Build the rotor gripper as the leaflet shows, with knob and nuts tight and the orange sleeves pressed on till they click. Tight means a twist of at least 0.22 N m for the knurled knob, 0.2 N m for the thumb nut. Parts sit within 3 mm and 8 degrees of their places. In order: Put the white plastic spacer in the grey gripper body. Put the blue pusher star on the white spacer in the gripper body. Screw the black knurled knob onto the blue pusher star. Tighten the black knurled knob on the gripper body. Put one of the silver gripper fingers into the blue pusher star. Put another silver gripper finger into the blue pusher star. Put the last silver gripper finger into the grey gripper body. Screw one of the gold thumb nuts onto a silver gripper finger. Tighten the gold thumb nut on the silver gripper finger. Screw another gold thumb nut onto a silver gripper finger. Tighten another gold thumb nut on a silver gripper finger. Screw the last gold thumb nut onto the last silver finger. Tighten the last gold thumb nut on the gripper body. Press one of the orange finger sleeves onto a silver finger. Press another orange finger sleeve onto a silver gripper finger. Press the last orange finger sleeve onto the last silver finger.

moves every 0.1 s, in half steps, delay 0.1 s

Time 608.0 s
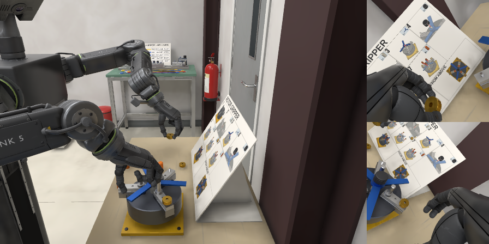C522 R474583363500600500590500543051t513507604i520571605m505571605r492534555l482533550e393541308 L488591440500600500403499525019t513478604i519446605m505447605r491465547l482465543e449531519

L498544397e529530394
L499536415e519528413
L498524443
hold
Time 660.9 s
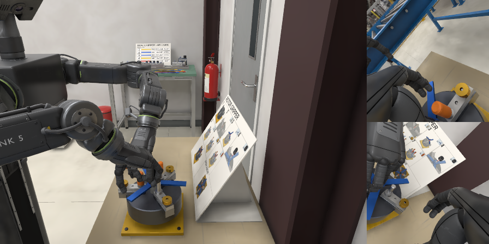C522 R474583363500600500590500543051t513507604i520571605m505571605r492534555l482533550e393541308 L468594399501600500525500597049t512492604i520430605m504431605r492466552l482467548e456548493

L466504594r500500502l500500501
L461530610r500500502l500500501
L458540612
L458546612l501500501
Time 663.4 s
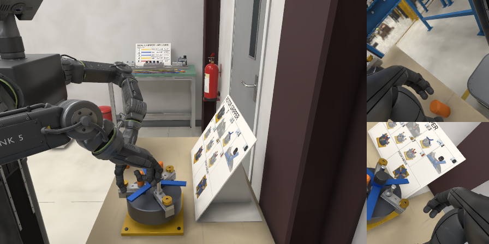C522 R474583363500600500590500543051t513507604i520571605m505571605r492534555l482533550e393541308 L442625464500600500525500597035t512485604i520438605m505438605r492466555l482467550e423559550

L497508500t500496500i500505500m500505500
Li500505500m500505500
Lt500497500i500505500m500505500
Lt500496500i500506500m500505500
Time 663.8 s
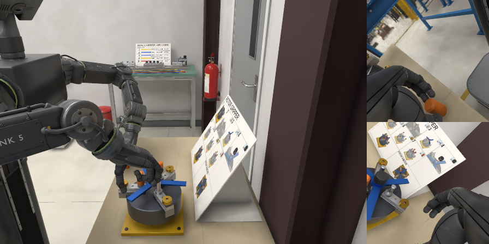C522 R474583363500600500590500543051t513507604i520571605m505571605r492534555l482533550e393541308 L442628464500600500525500597024t512480604i520444605m505444605r492466555l482467550e423560550

L499498501t500496500i500506500m500505500
Lt500496500i500506500m500505500
Lt500501500m500503500
Lt501493498i500503498m500503498l500500499
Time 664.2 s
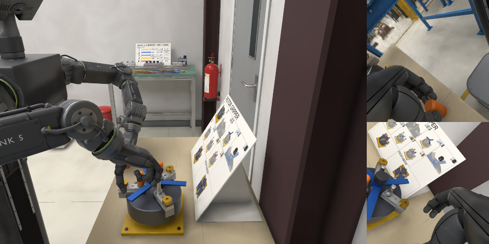C522 R474583363500600500590500543051t513507604i520571605m505571605r492534555l482533550e393541308 L442627464500600500525500597016t512478605i520450606m505449606r492466555l482467550e423560550

Lt502484496i499506497m500505497r500500498l500500498
Lt502478493i498508496m499507496
L499496501t502481494r500500497l500500498
L499480501499496501500t502481494i498510497m499509496l501500498
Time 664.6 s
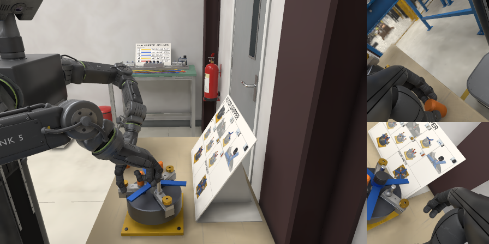C522 R474583363500600500590500543051t513507604i520571605m505571605r492534555l482533550e393541308 L442627464500600500525500597013t513476604i520451605m505450605r492466554l482467549e423560550

L499458499499492501500r500500498
L503438492500480500500r500500498l500500498
L510430482500470500500e504466504
L522432465500462500500t501482494i498510496r500500498l500500498
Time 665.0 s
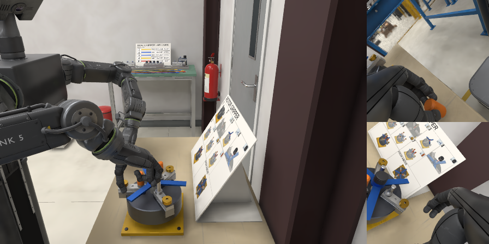C522 R474583363500600500590500543051t513507604i520571605m505571605r492534555l482533550e393541308 L442621463500600500520500598012t513475604i520451606m504450605r492466551l483467546e422558551

L535440450500458500500
L544450436500456500500r500499498l500499498
L550454427499456499500
L551456423499456499500
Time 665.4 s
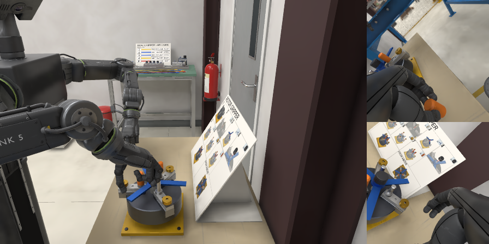C522 R474583363500600500590500543051t513507604i520571605m505571605r492534555l482533550e393541308 L448610455500600500495499600012t512475604i520451606m504450605r492466549l482467544e428553548

L552456422499456499500
L552458422499454499500r499499499l500499499
L552460422499454499500
L554460420499456499500
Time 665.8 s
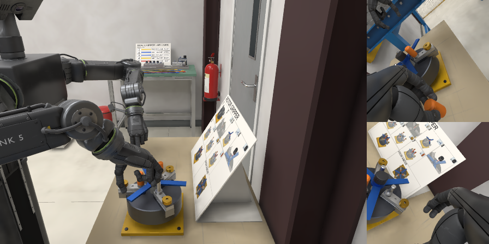C522 R474583363500600500590500543051t513507604i520571605m505571605r492534555l482533550e393541308 L458603441500600501468499595012t512475604i520451605m504450605r492465548l482466543e439552537

L554460420499456499500e553486413
L552460422499456499500
L552460422499454499500
L551462423499454499500
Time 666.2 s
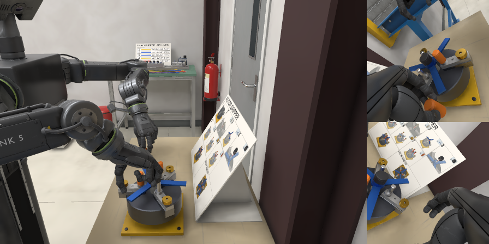C522 R474583363500600500590500543051t513507604i520571605m505571605r492534555l482533550e393541308 L468596427499600500444499583012t512475604i520451605m504450605r491465547l482465543e448550522

L550466425499456499500e530478404
L548470429500458497500e525462404
L545476434500460497500e519458407
L534490451501464499500e510466427
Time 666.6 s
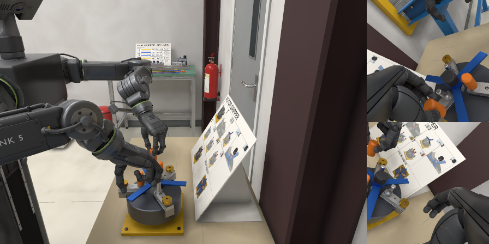C522 R474583363500600500590500543051t513507604i520571605m505571605r492534555l482533550e393541308 L477590413499600500424500565012t512475604i520451605m504450605r491465547l482465543e454546505

L520502469499472499500e505482448
L510506487499484499500e502492473
hold
hold
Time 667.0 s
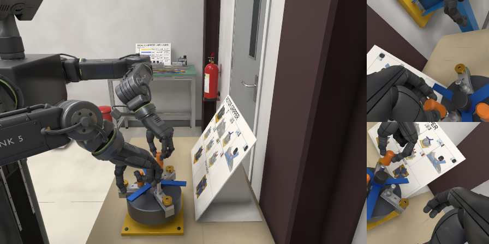C522 R474583363500600500590500543051t513507604i520571605m505571605r492534555l482533550e393541308 L482589406500600500413500550012t512475604i520451605m504450605r491465547l482465543e456541494

hold
hold
L496500501
L494502503501500499500
L491504503
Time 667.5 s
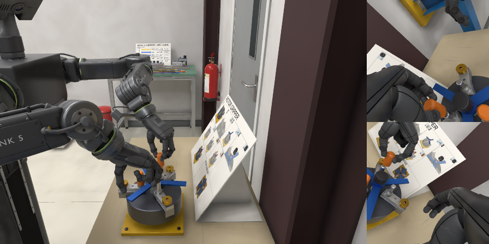C522 R474583363500600500590500543051t513507604i520571605m505571605r492534555l482533550e393541308 L482589406500600499413500549012t512475604i520451605m504450605r491465547l482465543e456541494

L494508503
L496512501501500501500
L497512503
L497512503
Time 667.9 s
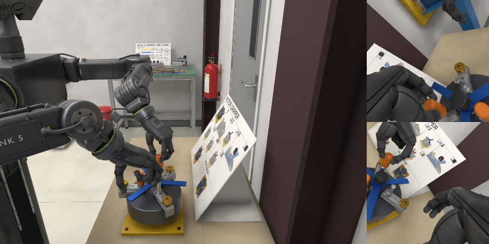C522 R474583363500600500590500543051t513507604i520571605m505571605r492534555l482533550e393541308 L482591406500600500413500549012t512475604i520451605m504450605r491465547l482465543e456542494

L497512503
L497510503
L497506503
hold
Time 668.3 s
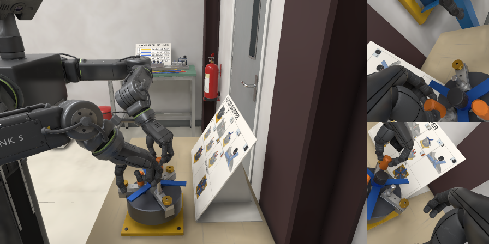C522 R474583363500600500590500543051t513507604i520571605m505571605r492534555l482533550e393541308 L482593406500600501413499549012t512475604i520451605m504450605r491465547l482465543e456543494

hold
hold
L499508501t502478492i498512495m500510496r500499499
L499518501t503473489i497515493m500512494
L499524501t503473488m500513494
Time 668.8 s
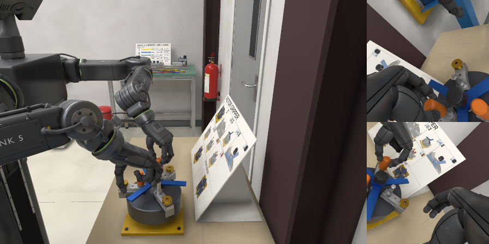C522 R474583363500600500590500543051t513507604i520571605m505571605r492534555l482533550e393541308 L482594406500600501413500549012t512475604i520451605m504450605r491465547l482465543e456544494

L497524503t503471487i497516493m500514493
L499522504
L499520504
L499520504t502479492i501513495m500510496
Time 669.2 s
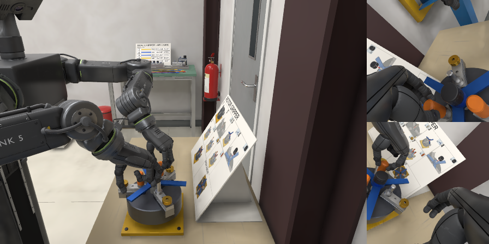C522 R474583363500600500590500543051t513507604i520571605m505571605r492534555l482533550e393541308 L482599406500600501413500549012t512475604i516451605m504450605r491464547l482465542e456546493

L500520503t502477491i502514494m500511495
L499520504t502474490i501516494m500512495
L499524501t503471488i498516494m500514494
L499524501
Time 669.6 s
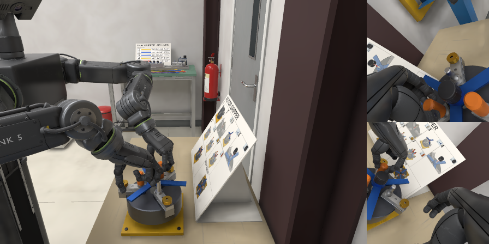C522 R474583363500600500590500543051t513507604i520571605m505571605r492534555l482533550e393541308 L482600406500600500413500549012t512475604i521452605m505450605r491464547l482465542e456548493

Lt504471488i496514494m499515493
hold
hold
hold
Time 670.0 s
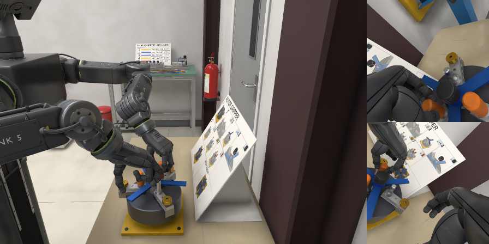C522 R474583363500600500590500543051t513507604i520571605m505571605r492534555l482533550e393541308 L482601406501600500413500549011t511476604i518453605m504451605r491464547l482465542e456548493

L500510506e500496503
L500500506
L500494506
L499490504
